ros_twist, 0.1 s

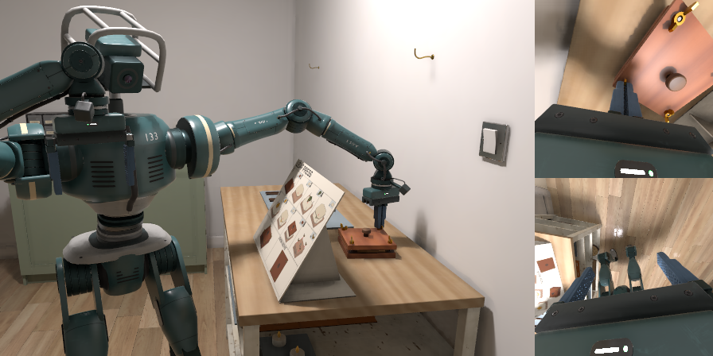R 396 -127 334, 0 0 -100, 0 -100 0, 110. L 279 730 62, 0 1 -100, -13 -99 -1, 3. Base. Camera 1178 -250 516, -83 51 -23, 53 85 0

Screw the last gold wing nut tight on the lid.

right_twist: {linear: {x: 0.000, y: 0.000, z: 0.000}, angular: {x: 0.00, y: 0.00, z: 0.00}}
right_gripper: {position: 0.110}
left_twist: {linear: {x: -0.002, y: 0.000, z: 0.040}, angular: {x: 0.00, y: 0.00, z: 0.00}}
left_gripper: {position: 0.006}
cmd_vel: {linear: {x: 0.000, y: 0.000}, angular: {z: 0.00}}
